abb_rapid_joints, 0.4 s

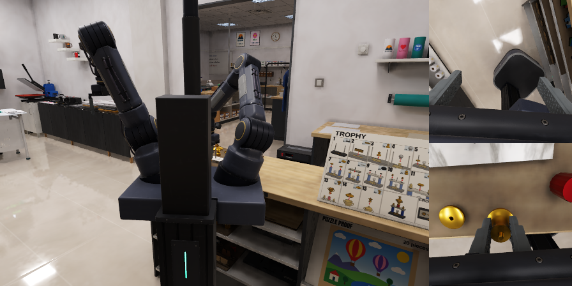R joints -23 51 8 99 -34 46 84, 431 4 934, 0 0 -100, -48 -88 0, 25. L joints 10 -11 -17 100 -21 81 4, 278 441 1183, 0 0 -100, 50 -86 0, 110. Torso joints 591. Base. Camera -844 -136 1361, 96 8 -27, 8 -100 0
T_ROB_R: MoveAbsJ [-22.5,51.0,7.7,98.9,-34.1,45.5,84.1], vmax, fine, tool0;
T_ROB_R: g_MoveTo 24.5;
T_ROB_L: MoveAbsJ [10.3,-10.6,-17.4,100.4,-21.1,80.5,4.2], vmax, fine, tool0;
T_ROB_L: g_MoveTo 110.0;
Set_torso [591.0];
Set_base [0.0,0.0,0.0];

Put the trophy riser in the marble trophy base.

T_ROB_R: MoveAbsJ [-20.5,46.6,8.1,101.5,-33.5,46.7,81.7], vmax, fine, tool0;
T_ROB_R: g_MoveTo 0.0;
T_ROB_L: MoveAbsJ [10.3,-10.7,-17.4,100.4,-21.1,80.6,4.3], vmax, fine, tool0;
Set_base [0.0,-0.1,0.0];
